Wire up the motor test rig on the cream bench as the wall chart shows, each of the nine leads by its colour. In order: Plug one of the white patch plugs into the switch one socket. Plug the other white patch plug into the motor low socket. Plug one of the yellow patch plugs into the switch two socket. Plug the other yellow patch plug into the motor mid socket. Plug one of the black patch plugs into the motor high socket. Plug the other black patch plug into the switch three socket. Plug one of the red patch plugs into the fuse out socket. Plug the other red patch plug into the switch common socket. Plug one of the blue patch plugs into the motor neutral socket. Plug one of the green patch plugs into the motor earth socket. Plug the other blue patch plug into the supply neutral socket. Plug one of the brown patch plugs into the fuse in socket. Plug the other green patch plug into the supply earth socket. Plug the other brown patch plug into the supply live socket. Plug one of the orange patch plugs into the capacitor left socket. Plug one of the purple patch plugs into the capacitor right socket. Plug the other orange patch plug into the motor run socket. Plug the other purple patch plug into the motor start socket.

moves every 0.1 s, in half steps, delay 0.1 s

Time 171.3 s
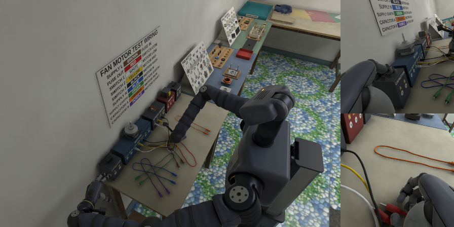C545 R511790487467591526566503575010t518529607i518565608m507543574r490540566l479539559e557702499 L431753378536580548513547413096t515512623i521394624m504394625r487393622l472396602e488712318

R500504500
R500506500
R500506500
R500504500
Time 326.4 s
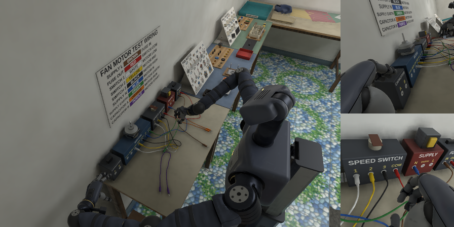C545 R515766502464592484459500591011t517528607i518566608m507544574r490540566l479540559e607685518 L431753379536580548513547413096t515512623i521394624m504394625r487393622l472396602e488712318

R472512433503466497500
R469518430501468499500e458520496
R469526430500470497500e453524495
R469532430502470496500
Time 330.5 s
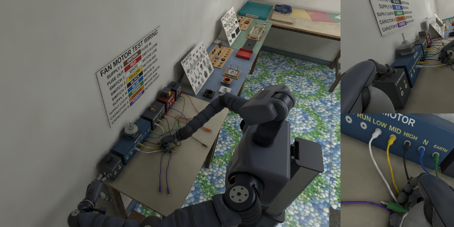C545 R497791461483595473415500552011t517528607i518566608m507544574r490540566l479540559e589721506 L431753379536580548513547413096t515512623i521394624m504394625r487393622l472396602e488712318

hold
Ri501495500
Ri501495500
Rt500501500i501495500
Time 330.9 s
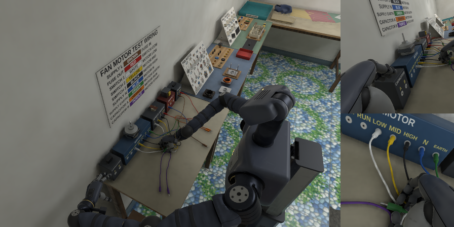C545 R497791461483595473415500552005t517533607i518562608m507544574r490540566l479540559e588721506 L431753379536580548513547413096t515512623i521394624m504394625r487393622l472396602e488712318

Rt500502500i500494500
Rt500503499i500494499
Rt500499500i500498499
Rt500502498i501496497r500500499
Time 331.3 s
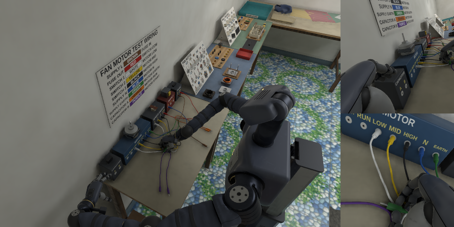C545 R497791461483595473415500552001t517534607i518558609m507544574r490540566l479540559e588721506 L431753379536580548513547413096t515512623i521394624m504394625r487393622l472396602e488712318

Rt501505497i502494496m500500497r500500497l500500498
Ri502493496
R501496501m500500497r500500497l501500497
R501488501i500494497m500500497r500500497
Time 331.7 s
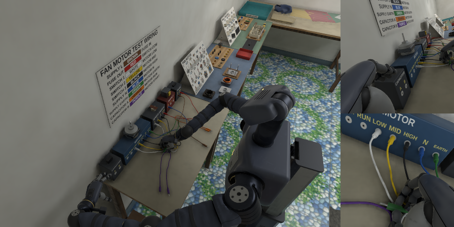C545 R497791461483595473415500552001t518535606i519557608m507544572r490540564l479540558e588721506 L431753379536580548513547413096t515512623i521394624m504394625r487393622l472396602e488712318

R500482500m500500497l501500498
R500480500t500505498m500500497r500500497l500500498
R500484500
Rm500500497r500501497l500500498
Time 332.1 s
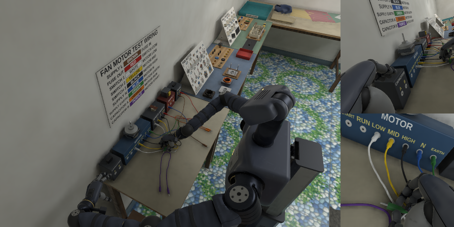C545 R497788461483595473415500552001t518534606i519556608m507544568r490540561l479540555e589720507 L431753379536580548513547413096t515512623i521394624m504394625r487393622l472396602e488712318

hold
Ri501494497m500500497r500501498l500501498
hold
R501494504500504500500
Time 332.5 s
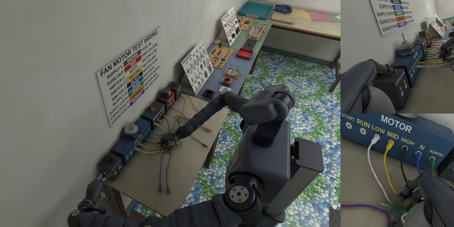C545 R497787461483595473415500552000t517535606i519556608m507544564r490541558l479540552e589719508 L431753379536580548513547413096t515512623i521394624m504394625r487393622l472396602e488712318

R503486511500510500500m500501499r500501499l500501499
R507476521499518501500
R508464528496526504500
R509464533494530506500r500501499
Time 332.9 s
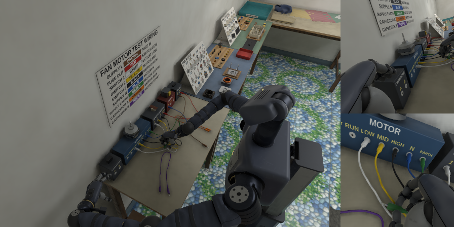C545 R498783465480594474421500561001t517535606i519556608m507545563r490542557l478541551e590719508 L431753379536580548513547413096t515512623i521394624m504394625r487393622l472396602e488712318

R512470536496532504500
R515476533496534501500e511490506
R516482531497534503500e501478510
R518486530497532503500e493470513
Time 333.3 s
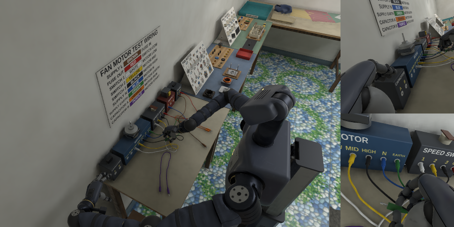C545 R500777472471593477438500579001t517535606i519556608m507545563r490543556l478542551e594717510 L431753379536580548514547413096t515512623i521394624m504394625r487393622l472396602e488712318

R518488530497532503500e494478508
R519490529499534501500e500492503
R518492527499534501500
R518492527497532500500
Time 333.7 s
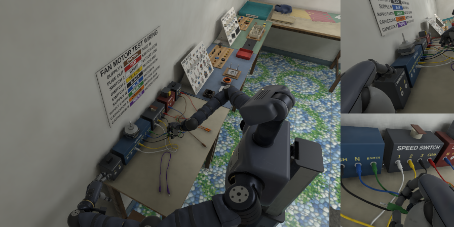C545 R504774479464592484460500592001t517534606i519556608m507545563r490543556l478542551e594712512 L431753379536580548513547413096t515512623i521394624m504394625r487393622l472396602e488712318

R516494526497532500500
R516494526499534501500
R516494526499534501500
R518494527499532501500
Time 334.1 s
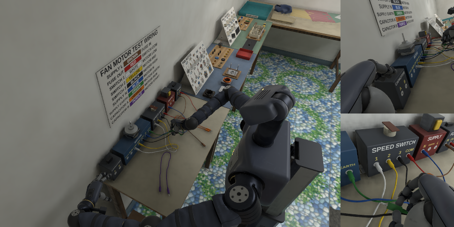C545 R507773485460591492484502599001t517534606i519556608m507545563r490543556l478542551e594713511 L431753379536580548513547413096t515512623i521394624m504394625r487393622l472396602e488712318

R518496530497532500500
R518498533497534500500
R516498534497534500500
R515498536497534500500
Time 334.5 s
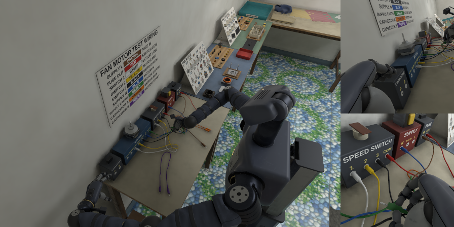C545 R511772492458591500510504599001t517534606i519556608m507545563r490543556l478542551e594714511 L431753379536580548513547413096t515512623i521394624m504394625r487393622l472396602e488712318

R516498537496534501500
R516498540497532503500
R518498541497532503500
R519498546496534501500
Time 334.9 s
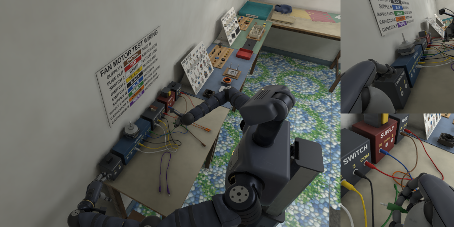C545 R514772501458590508534507594001t517535606i519556608m507545563r490543556l478542551e594714511 L431753379536580548513547413096t515512623i521394624m504394625r487393622l472396602e488712318

R516500548496532501500
R513500546496530501500
R511500540494526503500
R509500530497520503500
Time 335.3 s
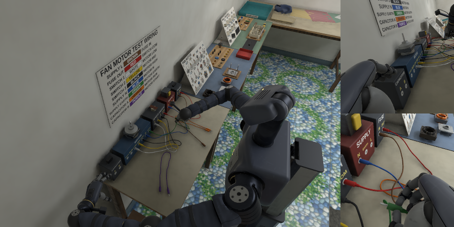C545 R518772512459590515555511583001t517535606i519556608m507545563r490543556l478542551e596713512 L431753379536580548513547413096t515512623i521394624m504394625r487393622l472396602e488712318

R507500521499514501500
R504500513499510501500
hold
hold
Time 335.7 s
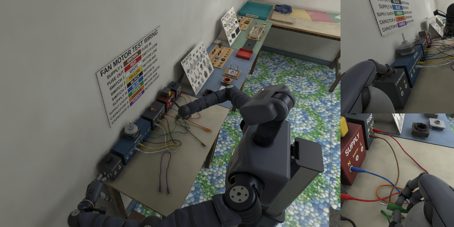C545 R519772516460590517563513577001t517535606i519556608m507545563r490543556l478542551e596713512 L431753379536580548513547413096t515512623i521394624m504394625r487393622l472396602e488712318

hold
R505500517497500503500
R512500538494498506500
R516502563489498508500
R517504578486496511500
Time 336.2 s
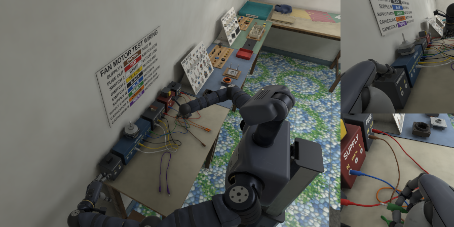C545 R520772520458589515562516577001t517535606i519556608m507545563r490543556l478542551e599711513 L431753379536580548514547413096t515512623i521394624m504394625r487393622l472396602e488712318

R511508587486494511500
R502512586486492511500
R491518583486490511500
R484522579486486511500
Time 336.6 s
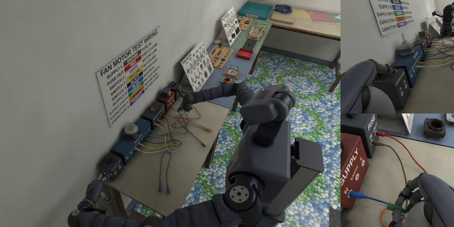C545 R521774537451587504557529576001t517535606i519556608m507545563r490543556l478542551e608706515 L431753379536580548513547413096t515512623i521394624m504394625r487393622l472396602e488712318

R482526565487484510500
R481526552493484507500
R484522535496488504500
R487516521497490503500
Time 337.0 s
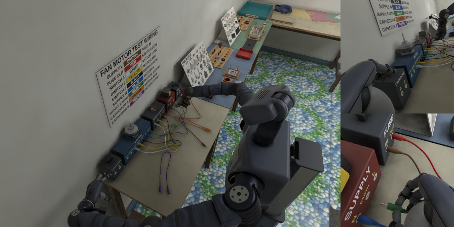C545 R517779552445583490546540579001t517535606i519556608m507545563r490543556l478542551e606707514 L431753379536580548513547413096t515512623i521394624m504394625r487393622l472396602e488712318

R493506510
hold
hold
hold
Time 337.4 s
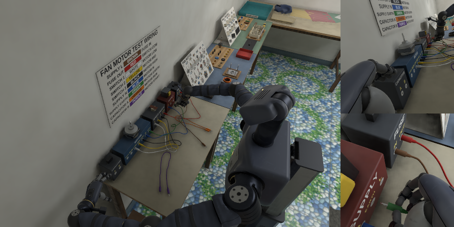C545 R516781555445582486542542580001t517535606i519556608m507545563r490543556l478542551e604708514 L431753379536580548513547413096t515512623i521394624m504394625r487393622l472396602e488712318

R497502500497500497500
R492502500495500491500
R489502500495500489500
R492500500495500491500
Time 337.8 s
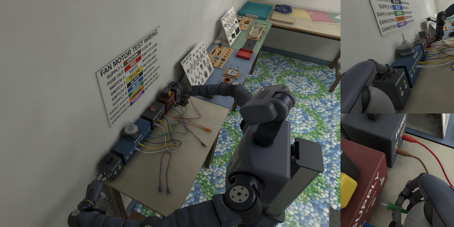C545 R515781554447584485544542580001t517535606i519556608m507545563r490543556l478542551e602709514 L431753379536580548513547413096t515512623i521394624m504394625r487393622l472396602e488712318

R497500500497500494500
hold
hold
hold
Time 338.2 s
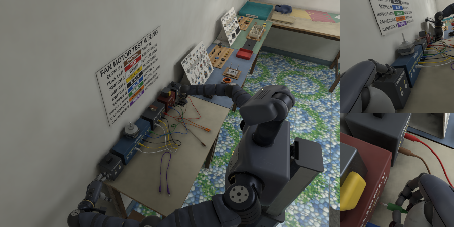C545 R514782554451586483546542579001t517535606i519556608m507545563r490543556l478542551e599709513 L431753379536580548513547413096t515512623i521394624m504394625r487393622l472396602e488712318

hold
R497498500
R497498503
R497498503
R497498503
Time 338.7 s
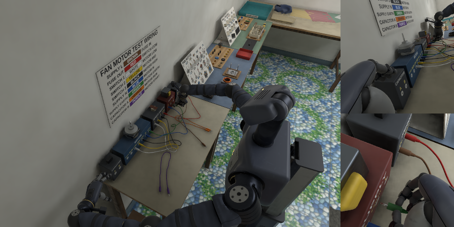C545 R514782555451586483546542579001t517535606i519556608m507545563r490543556l478542551e598710513 L431753379536580548513547413096t515512623i521394624m504394625r487393622l472396602e488712318

hold
R497500500
R496500501
hold
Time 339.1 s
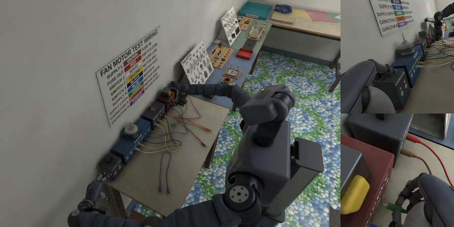C545 R513781555451586483546542579001t517535606i519556608m507545563r490543556l478542551e597710513 L431753379536580548513547413096t515512623i521394624m504394625r487393622l472396602e488712318

R499500501
R497500503
hold
R496500501
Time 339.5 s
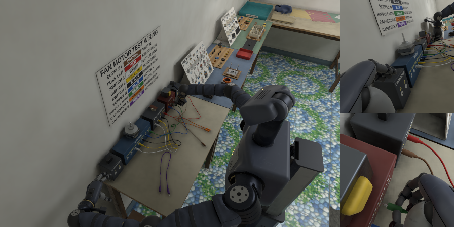C545 R512781556451586483546542579001t517535606i519556608m507545563r490543556l478542551e596710513 L431753379536580548513547413096t515512623i521394624m504394625r487393622l472396602e488712318

R496500501
R496498501
R496498501
R496500501
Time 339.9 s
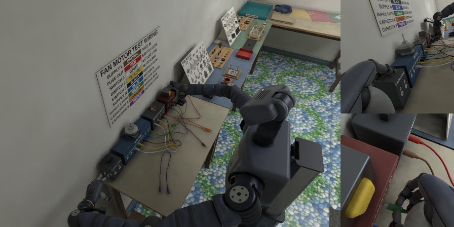C545 R512781556451586483546542579001t517535606i519556608m507545563r490543556l478542551e596710513 L431753379536580548513547413096t515512623i521394624m504394625r487393622l472396602e488712318

R496500501
R494500500
R500500500
hold
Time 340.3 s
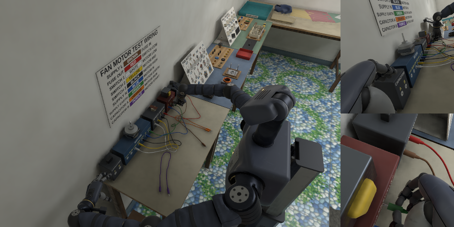C545 R511781556451586483546542579001t517535606i519556608m507545563r490543556l478542551e595710513 L431753379536580548513547413096t515512623i521394624m504394625r487393622l472396602e488712318

hold
hold
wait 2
Rt501506498i501494497
Rt502512494i502488493m500500501r500500501l500500501
